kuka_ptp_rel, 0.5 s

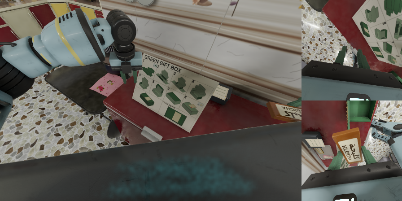R joints 95 119 -71 127 117 -89 126, 207 -472 319, 15 31 -94, -90 43 0, 58. L joints 101 14 -84 85 87 -96 68, 478 26 273, 7 2 -100, -5 -100 -2, 34. Torso joints 511. Base. Head -8 52. Camera 96 -11 607, 61 -9 -79, -14 -99 0

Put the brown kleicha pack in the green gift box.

R: PTP_REL {A1 -0.01, A2 -0.05, A3 0.01, A4 -0.01, A5 -0.01, A6 0.00, A7 0.03}
R: GRIP(53.8)
L: PTP_REL {A1 -0.01, A2 -0.01, A3 0.00, A4 -0.05, A5 0.00, A6 0.01, A7 -0.05}
SET_base({forward 0.0, left 0.0, turn_left -12.31})
